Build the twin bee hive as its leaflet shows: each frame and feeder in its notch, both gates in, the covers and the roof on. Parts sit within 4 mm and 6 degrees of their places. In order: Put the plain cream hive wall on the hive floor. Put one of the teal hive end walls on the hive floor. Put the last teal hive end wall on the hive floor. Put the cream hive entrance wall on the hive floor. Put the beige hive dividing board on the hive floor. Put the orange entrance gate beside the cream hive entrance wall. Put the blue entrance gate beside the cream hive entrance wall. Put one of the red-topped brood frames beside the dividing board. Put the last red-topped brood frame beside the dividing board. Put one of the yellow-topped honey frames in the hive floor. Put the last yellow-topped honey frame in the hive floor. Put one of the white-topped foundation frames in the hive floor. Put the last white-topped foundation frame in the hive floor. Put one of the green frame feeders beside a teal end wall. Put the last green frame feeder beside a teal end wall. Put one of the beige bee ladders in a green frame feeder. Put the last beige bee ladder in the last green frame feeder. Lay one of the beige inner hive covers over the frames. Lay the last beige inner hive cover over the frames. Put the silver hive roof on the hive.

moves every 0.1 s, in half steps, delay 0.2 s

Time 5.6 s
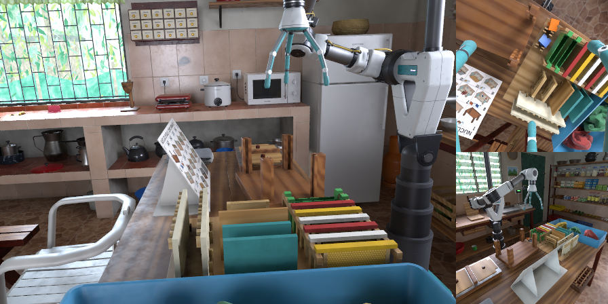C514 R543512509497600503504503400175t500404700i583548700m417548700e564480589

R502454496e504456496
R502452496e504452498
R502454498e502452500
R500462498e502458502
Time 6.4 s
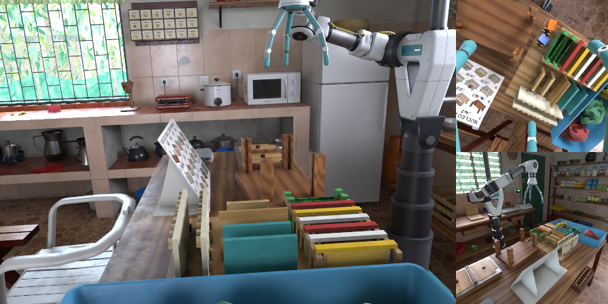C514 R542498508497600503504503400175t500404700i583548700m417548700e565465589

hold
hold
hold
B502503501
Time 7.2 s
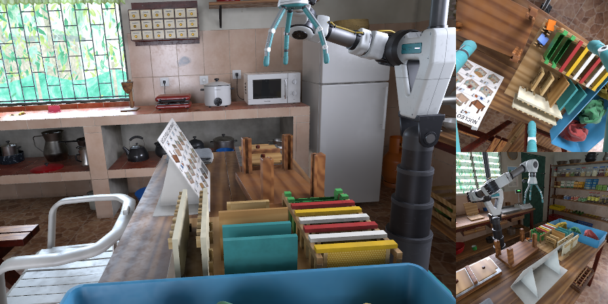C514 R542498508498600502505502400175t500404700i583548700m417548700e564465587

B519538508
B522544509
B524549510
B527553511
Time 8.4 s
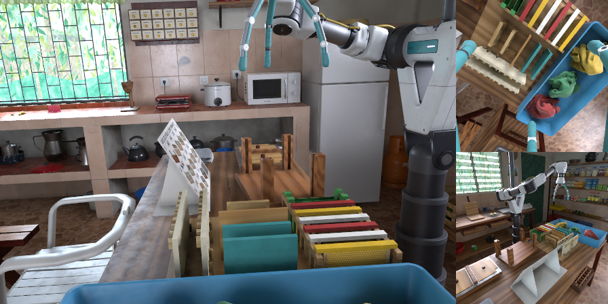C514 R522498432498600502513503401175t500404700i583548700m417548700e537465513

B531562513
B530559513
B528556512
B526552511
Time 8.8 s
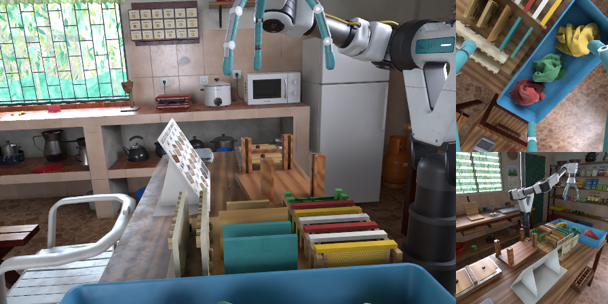C514 R515498399498600503517503402175t500404700i583548700m417548700e527465481

B523547510
B520540509
B517534507
B514527505
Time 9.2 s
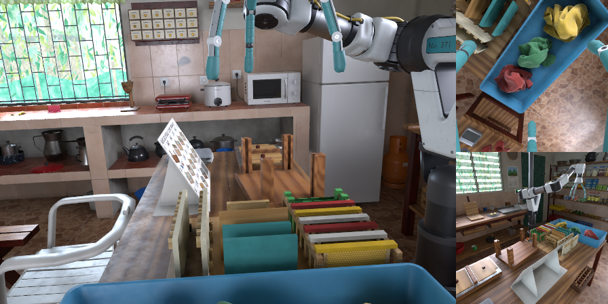C514 R510498371498600503521503402175t500404700i583548700m417548700e519465455

B510520504
B507513503
hold
hold
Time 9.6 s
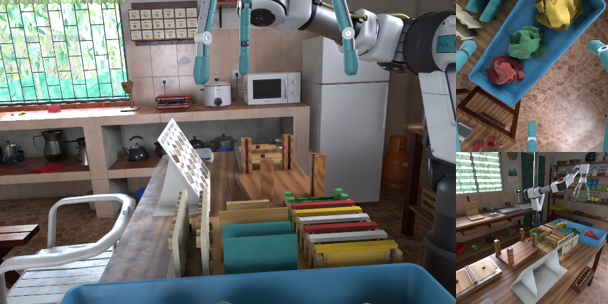C514 R508498356498600503522503403175t500404700i583548700m417548700e516465440

hold
hold
hold
hold
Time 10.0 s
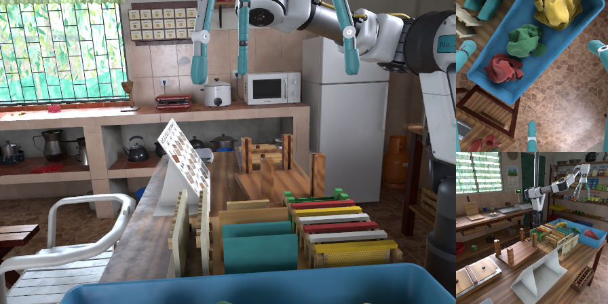C514 R508498355498600502522503403175t500404700i583548700m417548700e515465439

hold
hold
hold
hold
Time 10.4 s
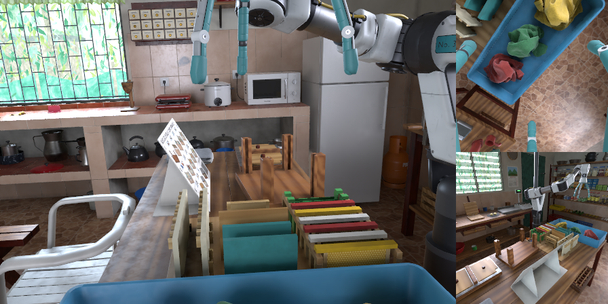C514 R508498355498600502522503403175t500404700i583548700m417548700e516465438

R500500496498500502500
R492502490494500504500
R482506486490498506500
R472510477486498510500
R463512471480496514500
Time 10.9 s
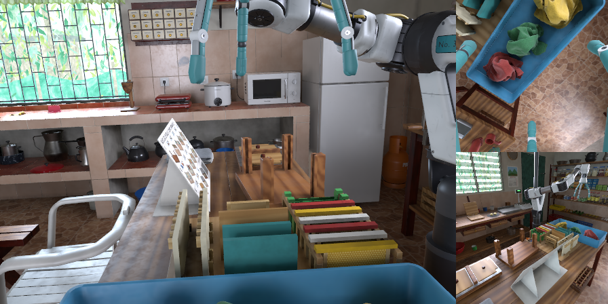C514 R507498354497600501523501403175t500404700i583548700m417548700e515465438

R451514465474494519500
R441512459467492523500
R433510453463488529500
R425504448461486533500
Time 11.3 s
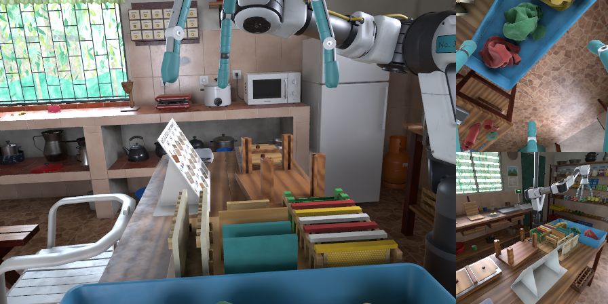C514 R500500349490599490525492403175t500404700i583548700m417548700e514468441

R421496444457482541500e479544548
R419486444455478547500e479548556
R423474446453472555500e479554564
R431462448451466561500e481558566
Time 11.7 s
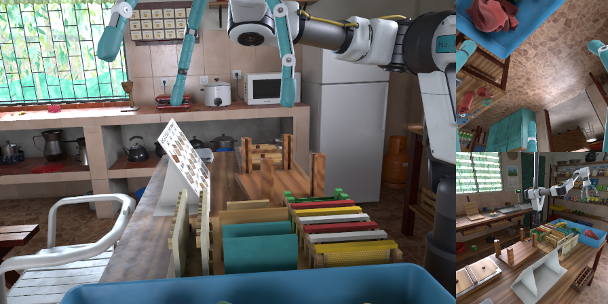C514 R487501340474591468535478409175t500404700i583548700m417548700e511474446

R445450451450460569500
R467436455452456575500
R495424464452452581500
R527416475454448587500e492572580
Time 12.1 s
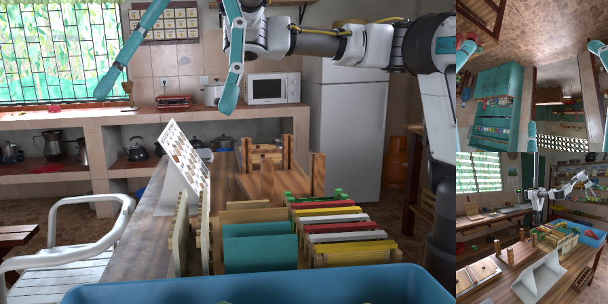C514 R474494330457567440559471425175t500404700i583548700m417548700e508482456

R560412485456444593500e498576588
R590410500456444595500e502568586
R616412513458444593500e506564586
R631420527458444589500e510556584
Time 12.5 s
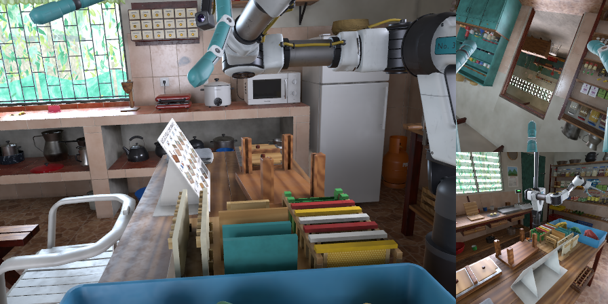C514 R477479325454528416586491450175t500404700i583548700m417548700e506493468

R635432537462446583500e512544580
R631452545468446575500e514532576
R617480547479448566500e514520570
R595510546491448556500
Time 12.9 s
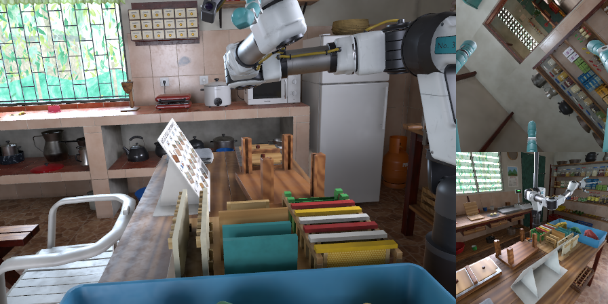C514 R497463328476491403593527475175t500404700i583548700m417548700e507501481

R569546546507452544500e513492558
R541578547523456535500e513484556
R511614550541462527500e513476554
R481648558558470521500e513472550
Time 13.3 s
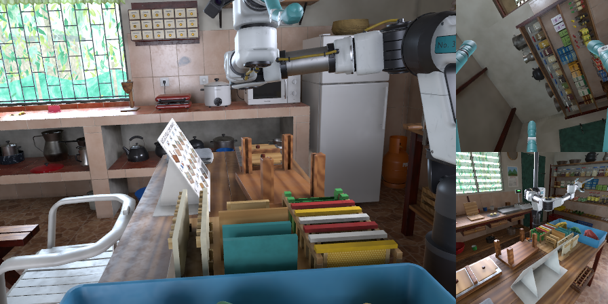C514 R514464336507483402585553497175t500404700i583548700m417548700e509502491

R452672573570480516500e513470546
R428688590580490510500e513468544
R407694614588500506500e513470540
R393694636592512502500e513468538
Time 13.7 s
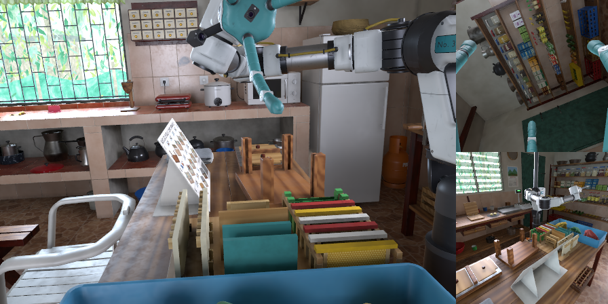C514 R512489346522513403576559525175t500404700i583548700m417548700e511498499

R380686657594522498500e515472538
R378672677594530496500e515470536
R378650693592538494500e513474530
R384628701588544494500e513474528
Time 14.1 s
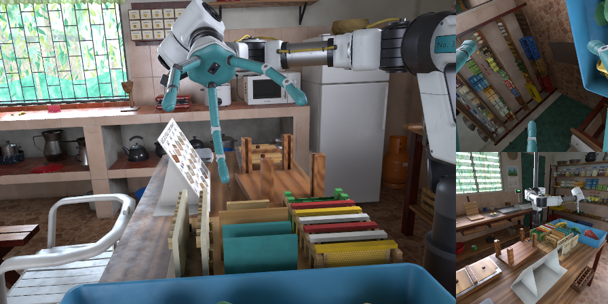C514 R495522368517556419578542546175t500404700i583548700m417548700e513494506

R393606706582548494500e511474526
R408584702576548494500e514480522
R420564694570548496500
R436544681562546495500
